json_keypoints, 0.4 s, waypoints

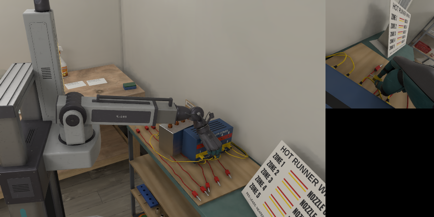R 695 -32 931, 17 15 -97, 45 -89 -6, 0, tips 15 43 121, 16 64 122, 7 33 70, -8 29 64, -17 31 56. Base. Camera 249 -1257 1884, 13 87 -48, 99 -14 1
{"arm": {"points": [674.4, -49.9, 1047.8, 690.5, -22.8, 931.6, 699.5, -40.6, 930.4], "thumb": [15.5, 42.8, 120.8], "index": [15.5, 63.8, 122.4], "middle": [6.7, 33.0, 70.3], "ring": [-7.5, 28.7, 63.8], "little": [-16.8, 30.8, 56.3]}, "base": [0.0, 0.0, 0.000]}

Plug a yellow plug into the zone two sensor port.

{"arm": {"points": [676.0, -50.3, 1045.7, 683.8, -19.5, 929.5, 697.9, -33.7, 928.4], "thumb": [21.7, 79.8, 94.8], "index": [24.5, 20.8, 100.4], "middle": [6.6, 32.9, 69.6], "ring": [-7.7, 28.9, 62.8], "little": [-16.4, 30.8, 56.7]}}
